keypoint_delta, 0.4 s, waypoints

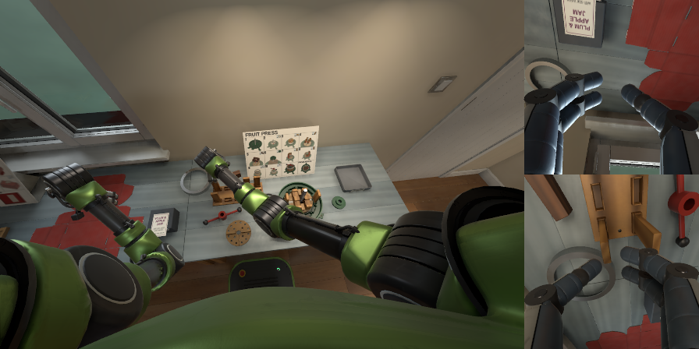R -247 782 452, -12 99 -10, 9 -9 -99, 20, tips 0 -19 145, 12 18 147, -12 18 146. L -597 636 257, -3 98 17, -99 0 -17, 20, tips 0 19 146, 12 -18 147, -12 -17 146. Base. Head -6 59. Camera 950, 0 86 51, 100 0 0

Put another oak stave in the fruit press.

R491553500496500505500499497t500501500i500499500m500500500 L501500500t500500499i500500499m500500500 B500500500
